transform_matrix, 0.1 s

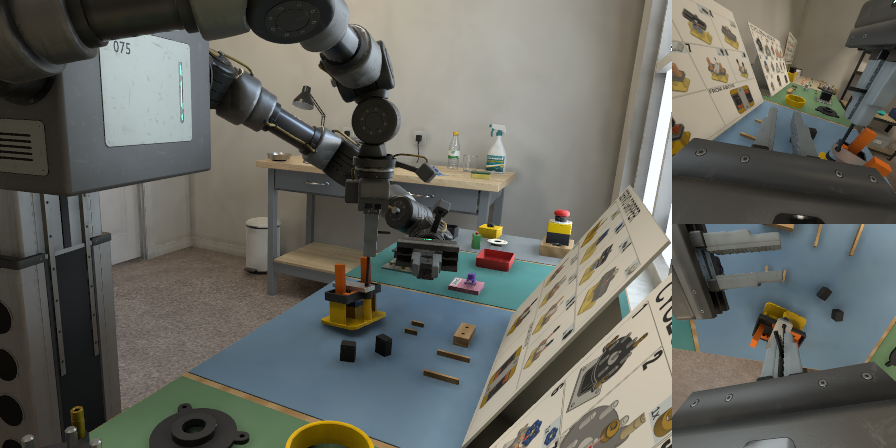R 483 88 141, 0 0 -100, 25 -97 1, 4. L 576 104 112, 9 -100 0, -100 -9 0, 21. Base. Camera 654 -676 361, -28 93 -23, 95 30 4
right matrix: 0.969 0.247 0.002 0.483 0.247 -0.969 -0.005 0.088 0.001 0.005 -1.000 0.141; gripper: 0.004
left matrix: 0.001 -0.996 0.090 0.576 0.004 -0.090 -0.996 0.104 1.000 0.001 0.004 0.112; gripper: 0.021
base: 0.000 0.000 0.000

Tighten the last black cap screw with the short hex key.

right matrix: 0.969 0.246 0.000 0.483 0.246 -0.969 -0.004 0.088 -0.001 0.004 -1.000 0.142; gripper: 0.000
left matrix: 0.000 -0.996 0.090 0.575 0.004 -0.090 -0.996 0.104 1.000 0.001 0.004 0.112
